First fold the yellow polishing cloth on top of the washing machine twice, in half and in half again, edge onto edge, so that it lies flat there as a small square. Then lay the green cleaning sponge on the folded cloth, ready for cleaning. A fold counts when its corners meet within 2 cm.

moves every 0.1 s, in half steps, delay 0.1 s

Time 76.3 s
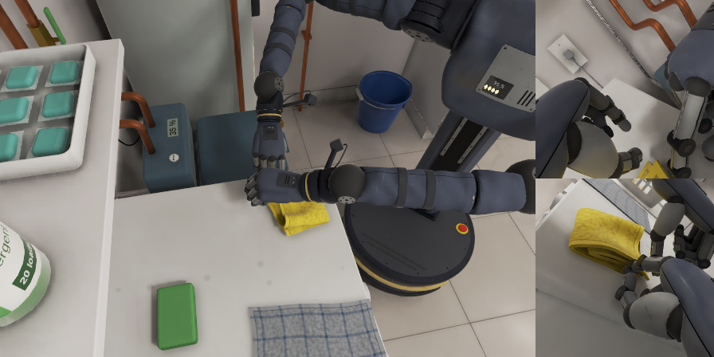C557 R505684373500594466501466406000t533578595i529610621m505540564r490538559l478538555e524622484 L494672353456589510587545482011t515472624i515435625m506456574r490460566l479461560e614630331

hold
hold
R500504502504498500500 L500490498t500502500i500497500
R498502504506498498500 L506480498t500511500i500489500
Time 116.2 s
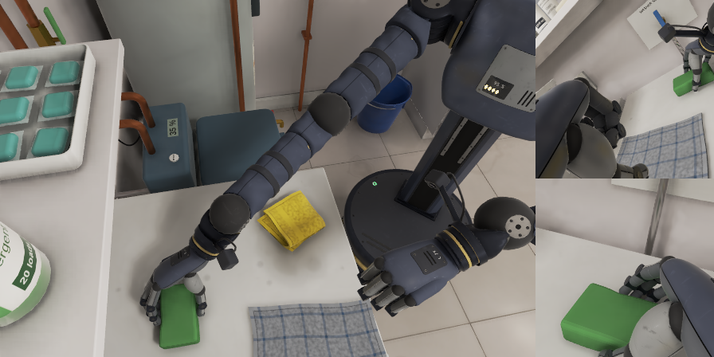C557 R456675289496582444403483481061t515505624i521580626m504581626r488580622l472580609e532640384 L537641290454587481580550534013t515489625i520467576m506457574r490460566l479461560e658610294

Rt500504500i500497499m500498499r500494500l500496500
Rt500509500i500493499m500496499r500494500l500496500
Rt500515499i500491499m500495499r500494500l500496500
R500494500
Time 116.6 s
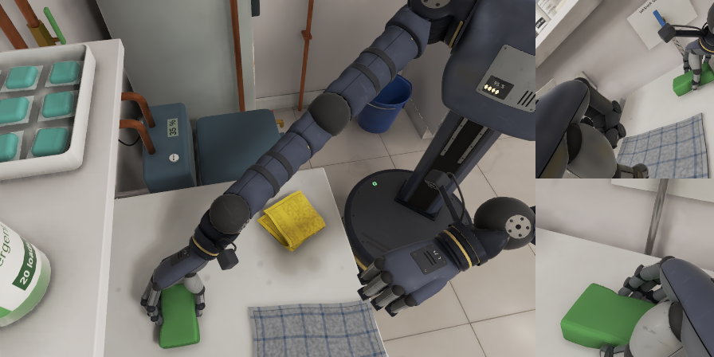C557 R456675289496582444403483481054t516509624i521577625m504578625r488576622l472576609e532640384 L537641290454587481580550534013t515489625i520467576m506457574r490460566l479461560e658610294

R502486502t500515498i500492499m500495499r500496500l500497500
R506472504t500515498i500491499m500494499r500495500l500496500
R510464510i500491499m500494499r500494500l500495500
R517456517t500511499r500494499
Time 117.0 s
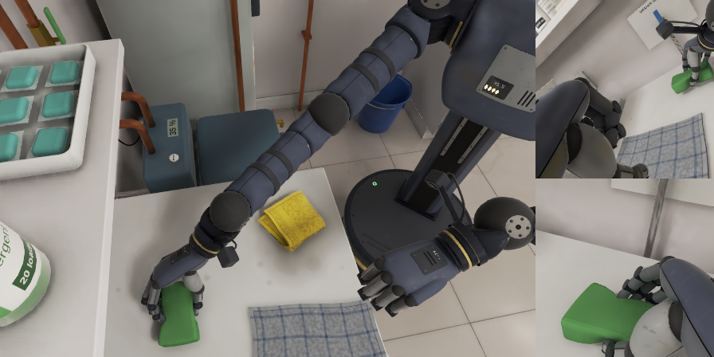C557 R457671290496582444403483481043t516516624i521573625m504574625r487572622l472573610e531643386 L537641290454587481580550534013t515489625i520467576m506457574r490460566l479461560e658610294

R525458523t499508499i500494499m500496500r500495499l501496500e486530535
R519470517t499506500i500496500r500495499l501496500
Rt499505500
Rt499505500i500497500m500498500
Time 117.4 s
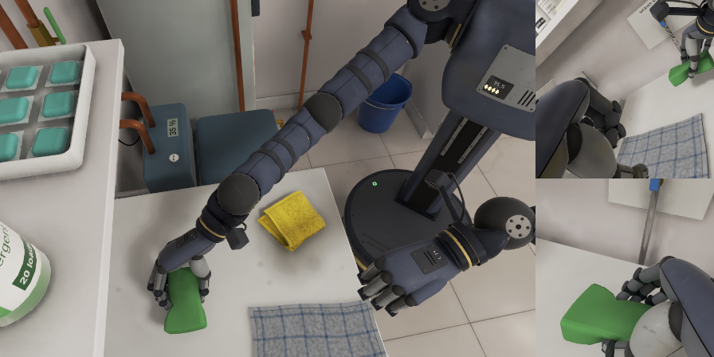C557 R461664293496582444403483481043t516514624i521571625m504572625r487568622l472569610e530647392 L537641290454587481580550534013t515489625i520467576m506457574r490460566l479461560e658610294

Rt499506500
Rt499506500
R504498502t499506500
R517490517500496500500i500497500m500499500
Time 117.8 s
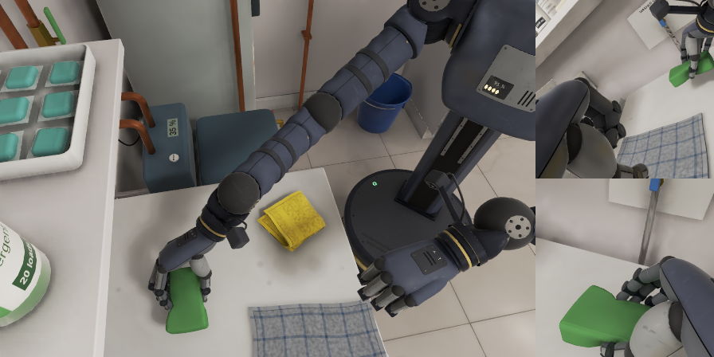C557 R461664293496583444403483481046t516511625i521572626m504572625r487568622l472569610e530647392 L537641290454587481580550534013t515489625i520467576m506457574r490460566l479461560e658610294

R537484534502490498500
R554480550502486496500t500507499i500497499
R564480559500486496500i500497499
R569482563500484498500t499507499
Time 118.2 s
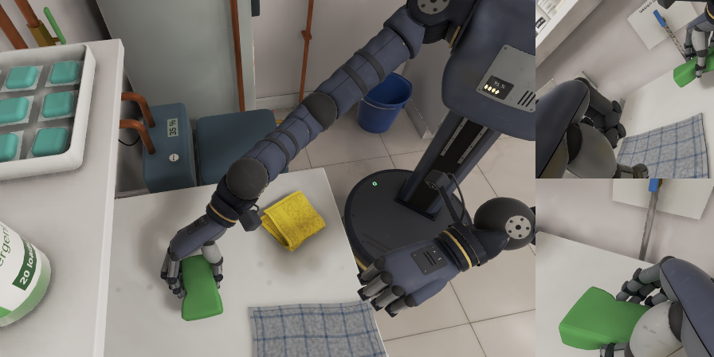C557 R470661301501583444405484474047t516510625i521572626m504572626r487568622l472568610e528656403 L537641290454587481580550534013t515489625i520467576m506457574r490460566l479461560e658610294

R571486563502484498500
R571490563502484496500t499507500e493528572
R571492563502482496500
R571496565502482496500
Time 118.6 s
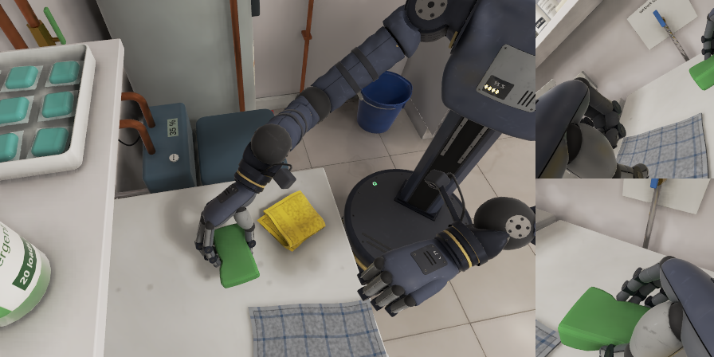C557 R485658315508583445408486464048t516509624i521572626m504572626r487568622l472568610e527663419 L537641290454587481580550534013t515489625i520467576m506457574r490460566l479461560e658610294

R571498565502482494500
R571504563502478494500
R569508561502476494500
R558514553502476494500
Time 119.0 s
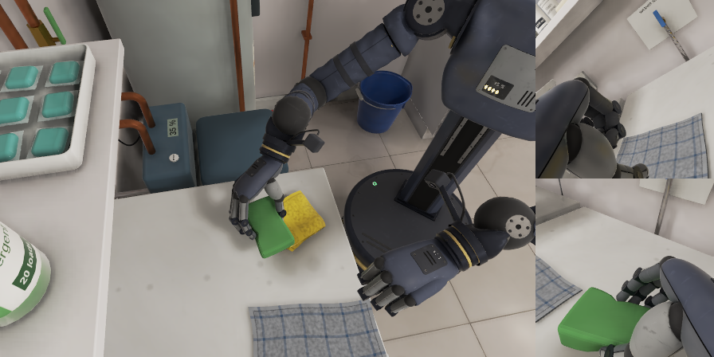C557 R503659331520584449415489449049t516509624i521572626m504572626r487568622l472568610e528667434 L537641290454587481580550534013t515489625i520467576m506457574r490460566l479461560e658610294

R544518540502476496500
R529524525502484498500
R517528515500494498500
R508528508
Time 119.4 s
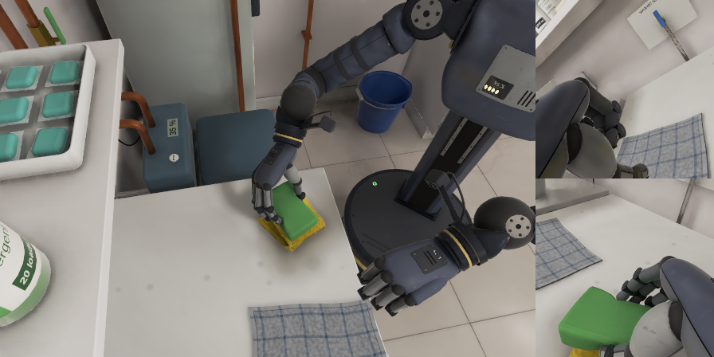C557 R510663337527584453421491440049t516509624i521572626m504572626r487568622l472568610e530669442 L537641290454587481580550534013t515489625i520467576m506457574r490460566l479461560e658610294

R504526504
R502522500
R500516498
R500514500
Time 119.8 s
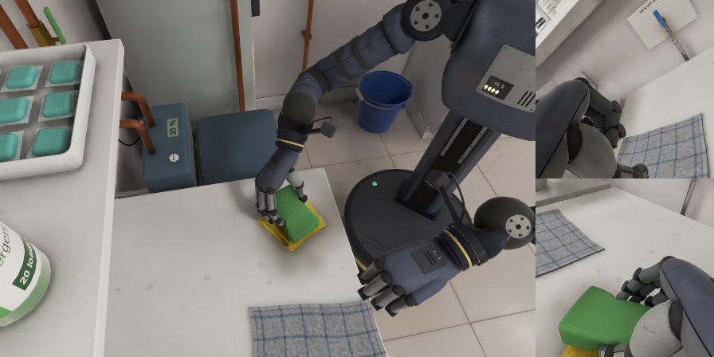C557 R510668338527583452421491440049t516509624i521572626m504572626r487568622l472568610e532671444 L537641290454587481580550534013t515489625i520467576m506457574r490460566l479461560e658610294

R500512500
R500508500
R500506500
hold
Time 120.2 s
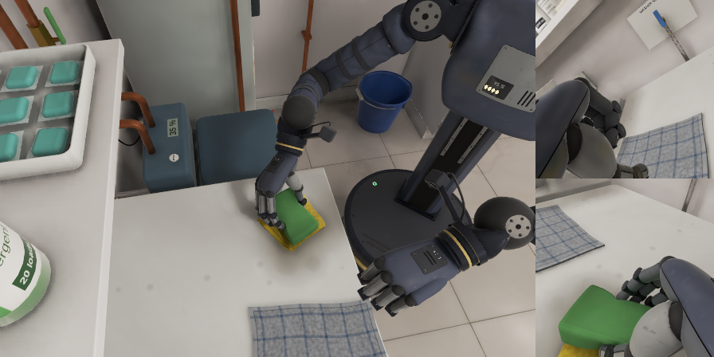C557 R510670338527583452421491439049t516509624i521572626m504572626r487568622l472568610e533672445 L537641290454587481580550534013t515489625i520467576m506457574r490460566l479461560e658610294

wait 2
Rt499507500i500499500m500501500r500499500l500501500
R500498500t499500501i500509501m500510501r500511502l499511501
Rt499491500i500520500m500520500r501520502l499521499
R500498500t499489499i500522499m500520499r501523500l500526496
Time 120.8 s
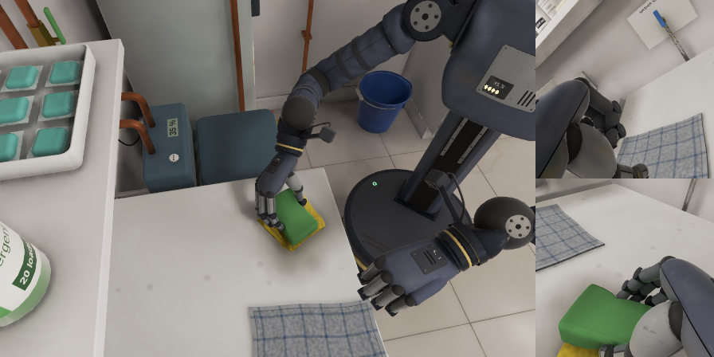C557 R510670338527584452421491440063t515505625i521583626m504582627r487579624l471580611e533672445 L537641290454587481580550534013t515489625i520467576m506457574r490460566l479461560e658610294

R500496500t500490499i500518498m500515498r501517498
R500494500t500495500i500507499m500508499r500512498l501509497
R500492502m500503500r500506499
R502486502
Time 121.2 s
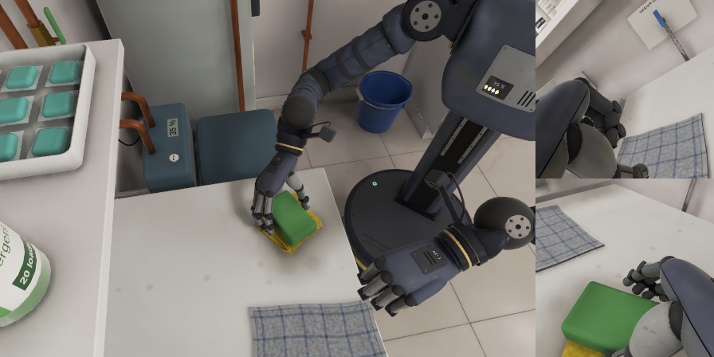C557 R510670338527584452421491440087t515495624i521598625m504597625r488597622l472598606e532671445 L537641290454587481580550534013t515489625i520467576m506457574r490460566l479461560e658610294

R502476504
R502464508
R501452514
R503446518502498502500
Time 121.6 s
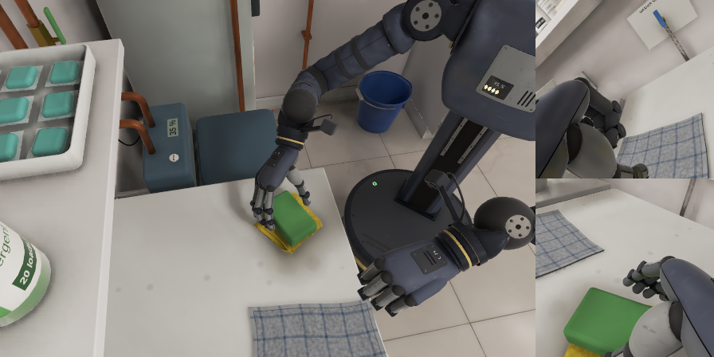C557 R510664339527584452421491440087t515496625i521598625m504597625r488598622l472598606e530669444 L537641290454587481580550534013t515489625i520467576m506457574r490460566l479461560e658610294

R503456518504494508500
R499470516507488516500
R495476520509484520500
R491478526509482524500
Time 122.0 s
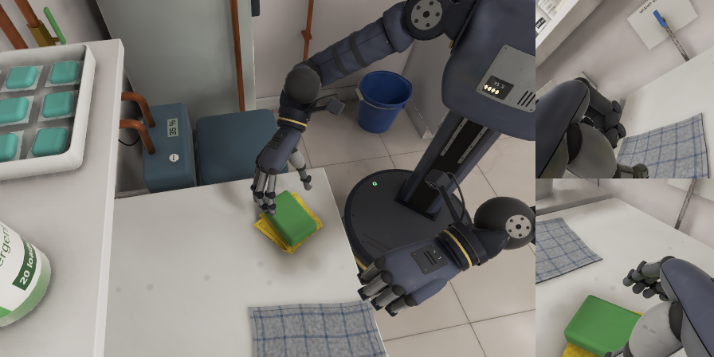C557 R510655343523587457426487434087t515496625i521598625m504597625r488598622l472598606e525663446 L537641290454587481580550534013t515489625i520467576m506457574r490460566l479461560e658610294

R485478531509480524500
R480482537509480524500
R474484543509480524500
R468486549511480526500
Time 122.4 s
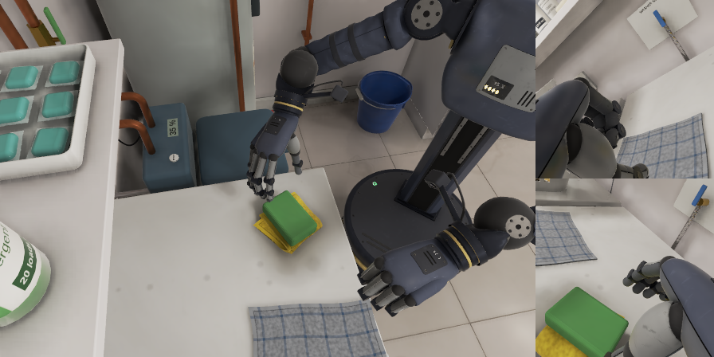C557 R505651352510594466441478422087t515496625i521598625m504597625r488598622l472598606e522656454 L537641290454587481580550534013t515489625i520467576m506457574r490460566l479461560e658610294

R462490554511482526500
R457492558509482524500
R458494554509484520500
R462496548507486518500
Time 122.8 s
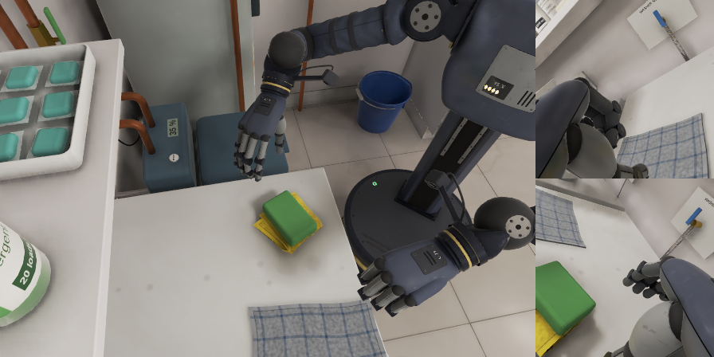C557 R497649363497596473455475414087t515496625i521598625m504597625r488598622l472598606e522649465 L537641290454587481580550534013t515489625i520467576m506457574r490460566l479461560e658610294

R470500539505490514500
R479500527504492508500
R487500513502496504500
hold
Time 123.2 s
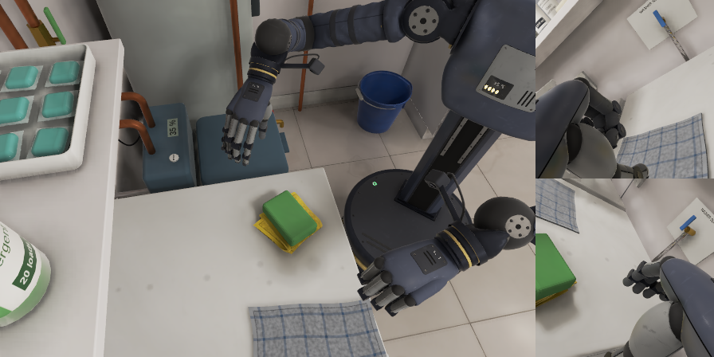C557 R491649370491597476464474411087t515496625i521598625m504597625r488598622l472598606e524648470 L537641290454587481580550534013t515489625i520467576m506457574r490460566l479461560e658610294

R500500500
hold
hold
Rt517510502i500508498m500504500
Rt545534496i502519494m500514499r499509498l499503499
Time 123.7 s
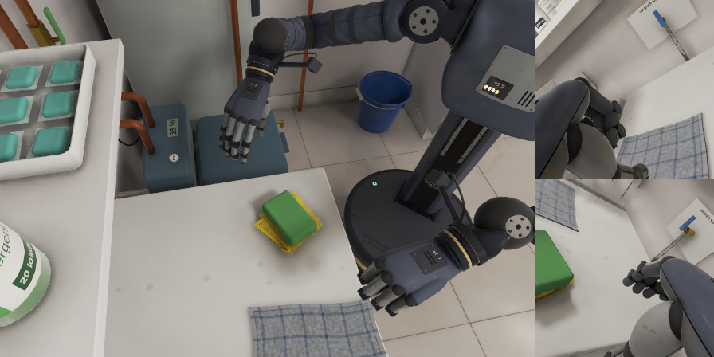C557 R490649371490597476464474411086t519498625i521600625m504598625r488598622l472598606e524648470 L537641290454587481580550534013t515489625i520467576m506457574r490460566l479461560e658610294

Rt557561479i504536481m500532493r498520495l496506497
Rt538579460i505535476m501548480r496536484l491518487
Rt501575454i503522482m501534484r496530484l490522481
Rt481549469m501518487r497523483l493516485
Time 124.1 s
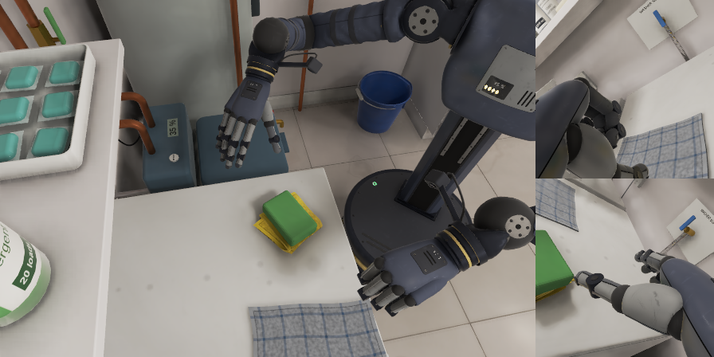C557 R491649371490597476464474411039t572590582i526640601m504647609r484635606l463618591e524648470 L537641290454587481580550534013t515489625i520467576m506457574r490460566l479461560e658610294

Rt485519489i501504495m500506494r499507494l497506493
Rt492503501i501499501m500495504r499500500l498503497
Rt494493510i502492508m500448521r501476515l500493506
Rt487487515i502478518m500401500r505422511l506455518
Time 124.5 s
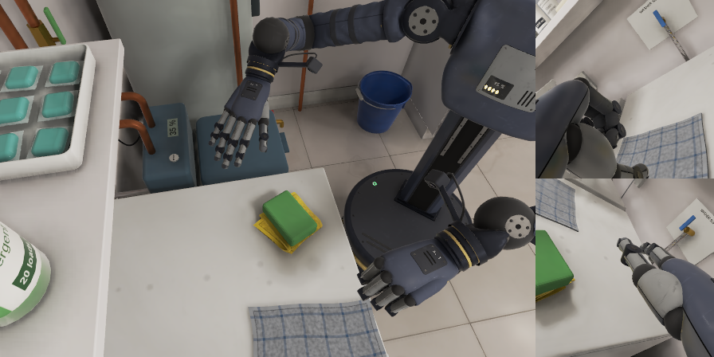C557 R490649371490597476464474411024t559598580i527639602m504635617r483634607l460621588e524648470 L537641290454587481580550534013t515489625i520467576m506457574r490460566l479461560e658610294

Rt479482514i502475518m501405457r507402471l515420497
Rt479486508m502446442r505430444l515428462
Rt487492502i500490505r502475451l517464453
Rt494496500i500493503l506495473
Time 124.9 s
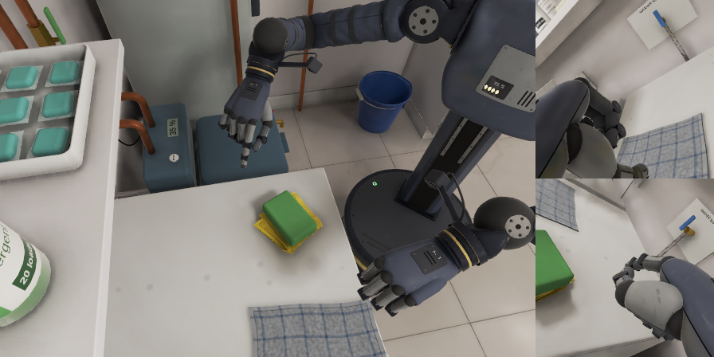C557 R490649371490597476464474411000t535581594i529614620m505540571r490537567l478536565e524648470 L537641290454587481580550534013t515489625i520467576m506457574r490460566l479461560e658610294

Rt497497502m500500493r500500495
Rt499498501m500501495r500500498l500500498 L500500504
R498502494502496500500r500500498l500500498 L497500524500500502500
R493504486502492500500r500500498 L494500550500498504500
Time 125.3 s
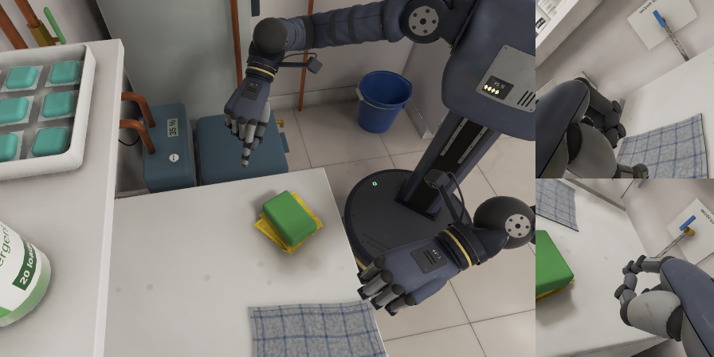C557 R490649370491597477465475410000t533578595i529610622m505540564r490537562l478537557e523648469 L537641292453587481579550535013t515489625i520467576m506457574r490460566l479461560e658611294

R487504477500488500500r500500498l500500498 L489504576498498506500
R485508471502486500500r500500498l500500498 L484506593500498506500
R485510467502484498500r500501498 L482510603500498508500e457526518
R485512467502482498500l500501499 L480512603500498508500e449526524
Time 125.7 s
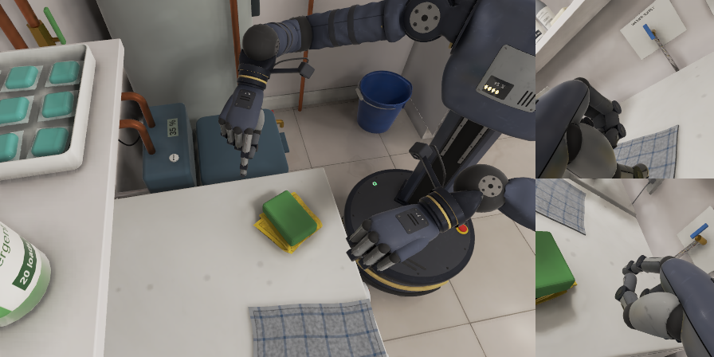C557 R488651364494597477474476406000t533578595i529610622m505541564r490537559l478537555e520646464 L533642311450584480576554536013t515489625i520467576m506457574r490460566l479461560e651616296

R483516467502480500500 L480516601500498510500e447528528
R483520467502478500500 L478522601500498510500
R483524467502476498500 L476528599500498510500
R483528465502474498500 L474534597501498512500
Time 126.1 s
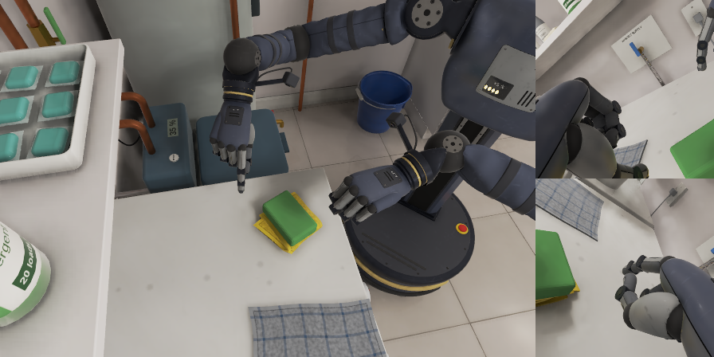C557 R484655357498598478490478403000t533578595i529610622m505541564r490538559l478538554e518648454 L528647333444580479572560537013t515489625i520467576m506457574r490460566l479461560e639624304

R485536465502470498500 L472542591501496514500e444546552
R485542467502468500500 L470550583499496514500e449564560
R487550471504466500500 L471556569499496516500e465586563
R489554478504464498500 L472558555499496516500e479590561
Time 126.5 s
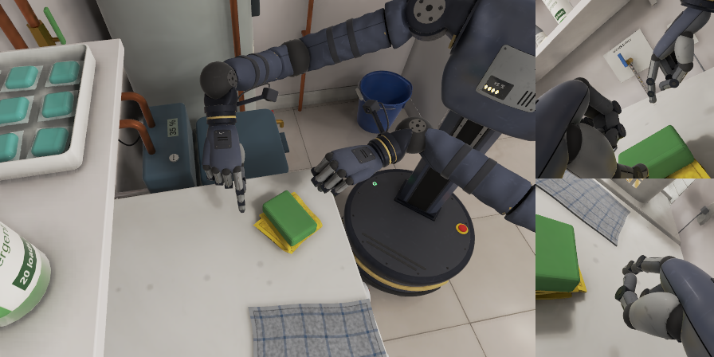C557 R481664350504598481513481403000t533578595i529610622m505541564r490538559l478538554e517650441 L521657350436574478564567539013t515489625i520467576m506457574r490460566l479461560e628638316

R493554484504468498500 L476552535500498510500e490570550
R496548490502474500500 L483542519e497546534
R498538496502480500500 L490530508e501528520
R500528498502486500500 L494522502e503524514
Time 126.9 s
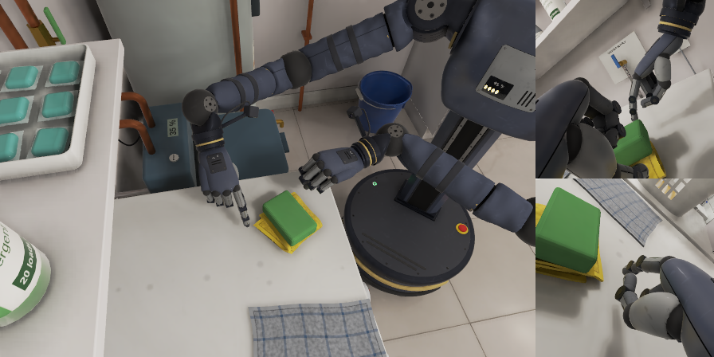C557 R480675348509598484532482407000t533578595i529610622m505541564r490538559l478538554e517650432 L517666356433571477560569539013t515489625i520467576m506457574r490460566l479461560e627649324

R504528498502492500500 L494522500e505524512
R504528498 L496524498e507526512
R504524500 L496520498
R504518502 L496514498
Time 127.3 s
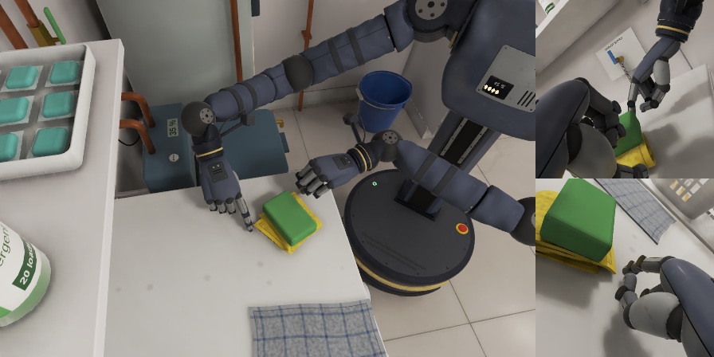C557 R481681347509599486536483408000t533578595i529610622m505541564r490538559l478538554e518652431 L516671355433571477560569539013t515489625i520467576m506457574r490460566l479461560e628654327

L498508498
R502502500
hold
L500498500
hold
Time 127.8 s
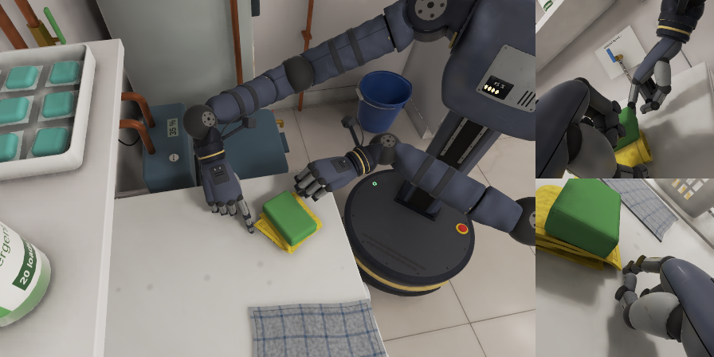C557 R481682348509599486536483408000t533578595i529610622m505541564r490538559l478538554e518653431 L515672355433571477560569539013t515489625i520467576m506457574r490460566l479461560e628654327

hold
hold
L500498500
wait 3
R504498502 L498500498
R510496504498500500500 L494502498502502500500
R510496506
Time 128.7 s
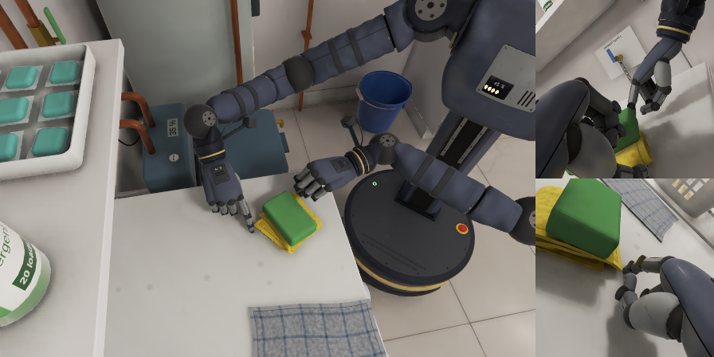C557 R482681348509598485536483408000t533578595i529610622m505541564r490538559l478538554e518653433 L514672355433571478561569539013t515489625i520467576m506457574r490460566l479461560e627654327

R510500508
R510500506
R510500506
R508498506
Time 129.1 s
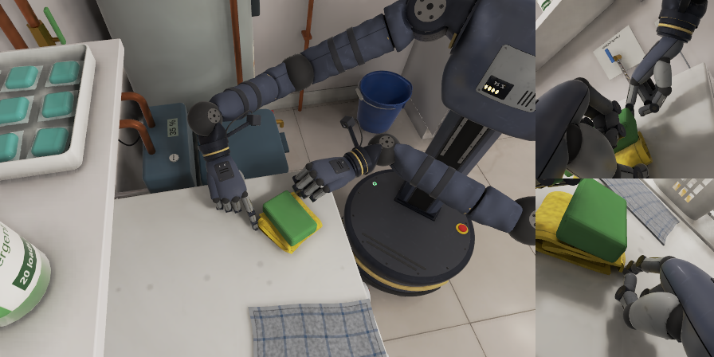C557 R484681350509598485536482408000t533578595i529610622m505541564r490538559l478538554e519654435 L514672355433571478561569539013t515489625i520467576m506457574r490460566l479461560e627654327

R508498506
hold
hold
R500500500
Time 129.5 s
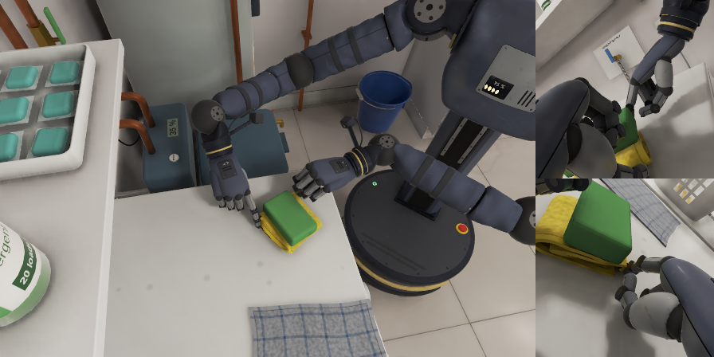C557 R485681350509598485536482408000t533578595i529610622m505541564r490538559l478538554e519654437 L514672355433571478561569539013t515489625i520467576m506457574r490460566l479461560e628654327

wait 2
R496500498
R494500496502502500500
R490500494
R488500491
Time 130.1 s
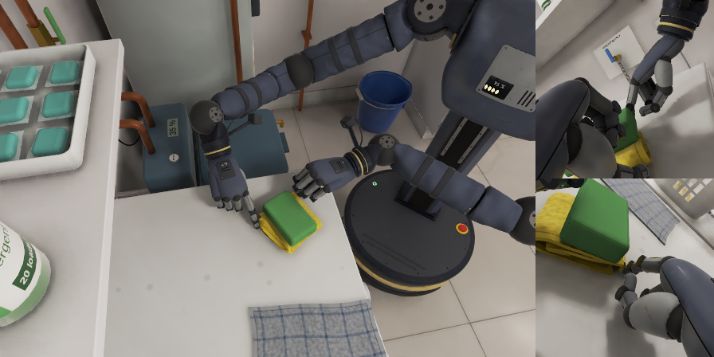C557 R484681350509599486535483408000t533578595i529610622m505541564r490538559l478538554e518654435 L514672355433571478561569539013t515489625i520467576m506457574r490460566l479461560e628654327

R486498489
R485498487
R483496487
R484496489
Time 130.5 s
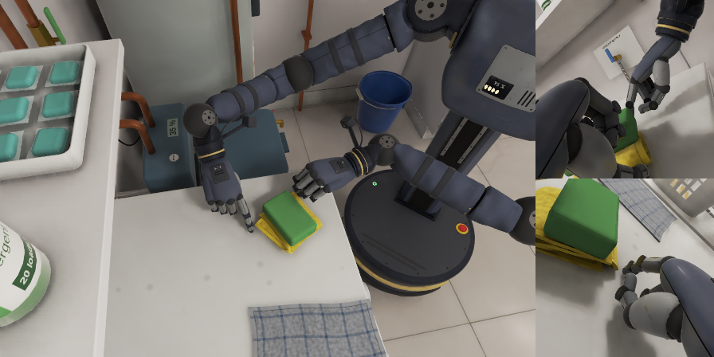C557 R480681347509599486535483408000t533578595i529610622m505541564r490538559l478538554e518652430 L514672355433571478561569539013t515489625i520467576m506457574r490460566l479461560e628654327

hold
R498498498
hold
hold
R510500498
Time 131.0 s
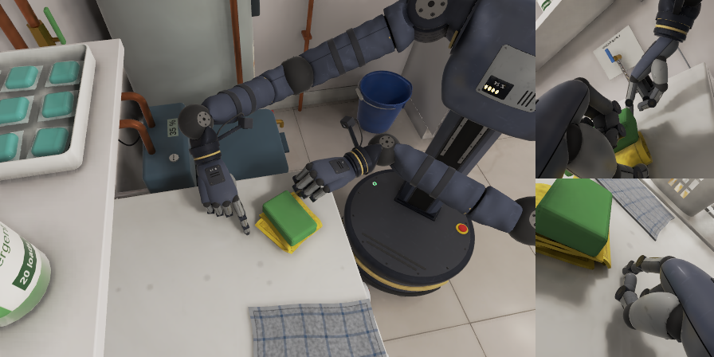C557 R479681346509599485535483408000t533578595i529610622m505541564r490538559l478538554e517651429 L514672355433571478561569539013t515489625i520467576m506457574r490460566l479461560e628654327

R520502497498498500500
R524502497
R524500497
R520498501
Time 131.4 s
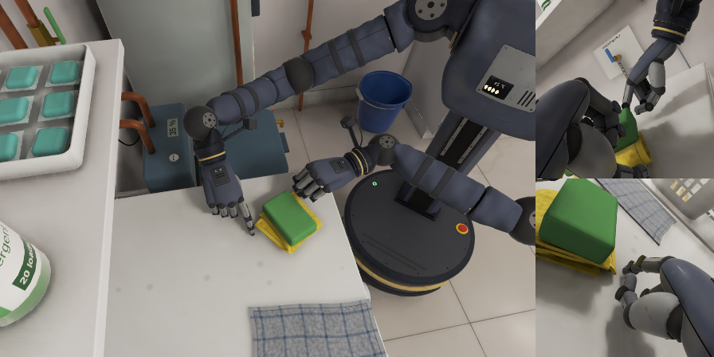C557 R483681346509598485536482408000t533578595i529610622m505541564r490538559l478538554e518653431 L514672355433571478561569539013t515489625i520467576m506457574r490460566l479461560e628654327

R516500503
R512500505
R508500506
R506500506
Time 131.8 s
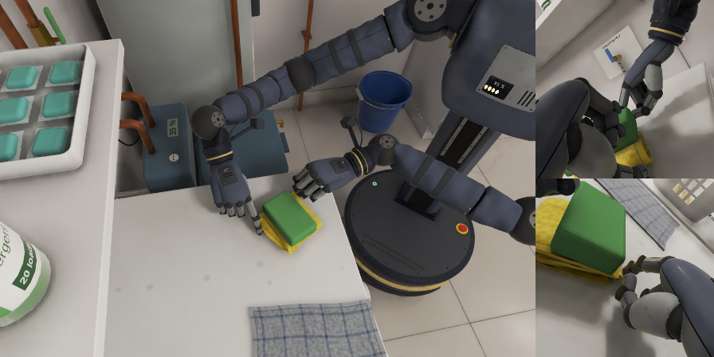C557 R486681346509598485535482408000t533578595i529610622m505541564r490538559l478538554e519655434 L514672355433571478561569539013t515489625i520467576m506457574r490460566l479461560e628654327

R506500506
R504500506
R504500506
hold
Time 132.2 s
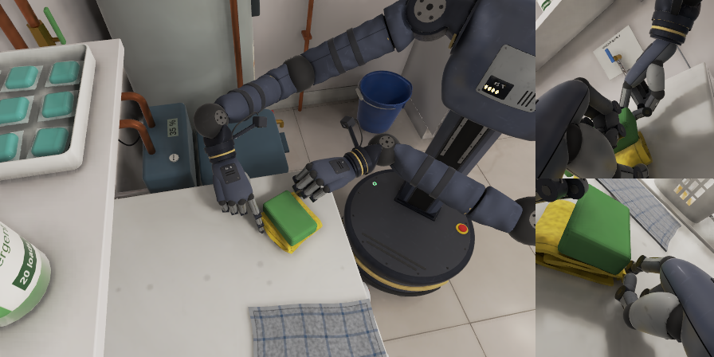C557 R487681348509598485536482408000t533578595i529610622m505541564r490538559l478538554e519655436 L514672355433571478561569539013t515489625i520467576m506457574r490460566l479461560e628654327

hold
hold
R500498504
R498500508502500500500
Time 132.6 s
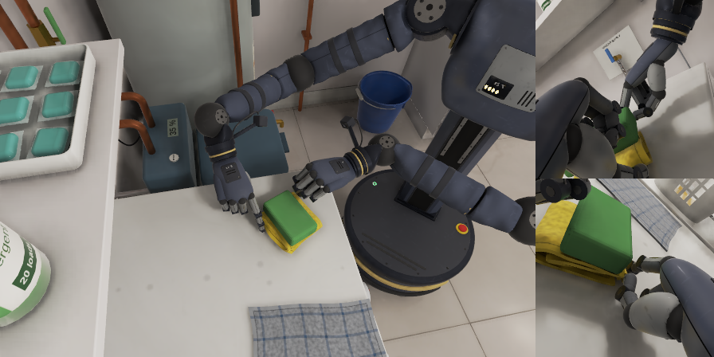C557 R487681348509598485536482408000t533578595i529610622m505541564r490538559l478538554e519655436 L514672355433571478561569539013t515489625i520467576m506457574r490460566l479461560e628654327

R498500508
R498500506
R496500506
R496500506
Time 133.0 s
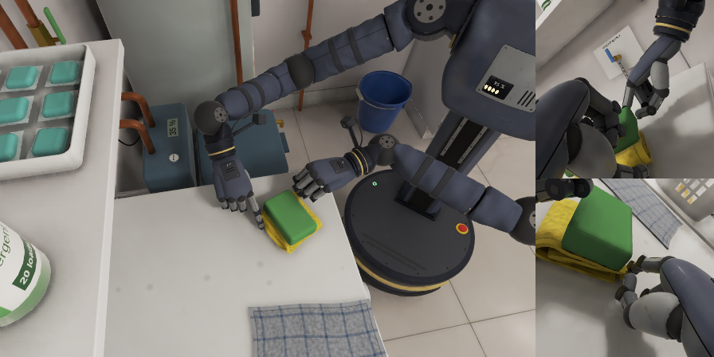C557 R486681350509599486536483408000t533578595i529610622m505541564r490538559l478538554e519655437 L514672355433571478561569539013t515489625i520467576m506457574r490460566l479461560e628654327

hold
hold
hold
R498500500
R496500502498502500500
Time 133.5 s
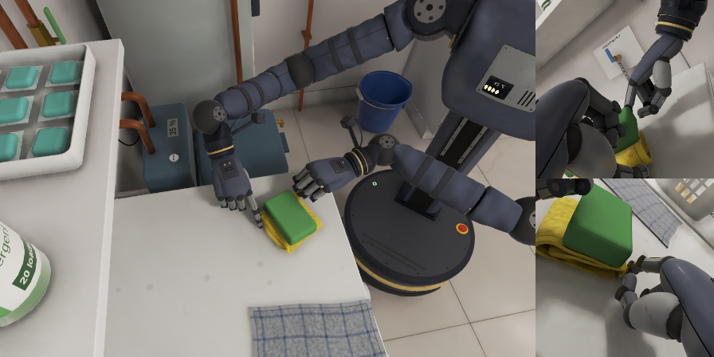C557 R486681350509599486535483408000t533578595i529610622m505541564r490538559l478538554e519655437 L514672355433571478561569539013t515489625i520467576m506457574r490460566l479461560e628654327

R496500500
R494500500
R492500498
R492500496
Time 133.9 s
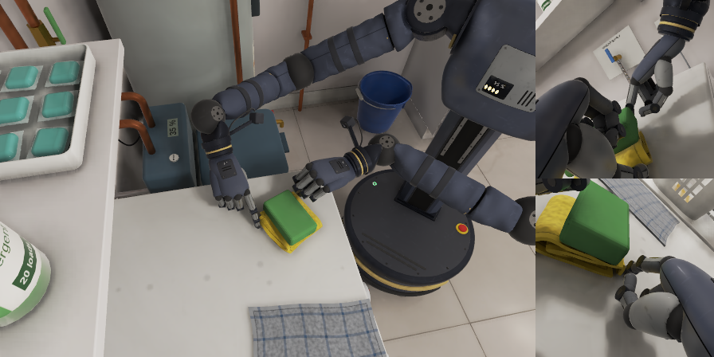C557 R484681350509598485535482408000t533578595i529610622m505541564r490538559l478538554e519654436 L514672355433571478561569539013t515489625i520467576m506457574r490460566l479461560e628654327

R492500496
R490500496
R486498493
R484496491
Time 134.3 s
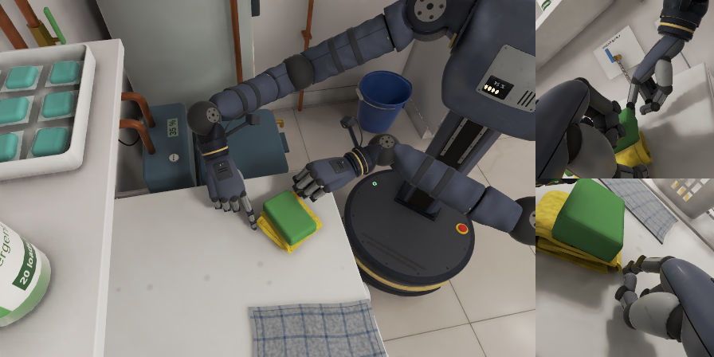C557 R482681349509598484535482408000t533578595i529610622m505541564r490538559l478538554e518653434 L514672355433571478561569539013t515489625i520467576m506457574r490460566l479461560e628654327

R480496489
R480496489
hold
hold
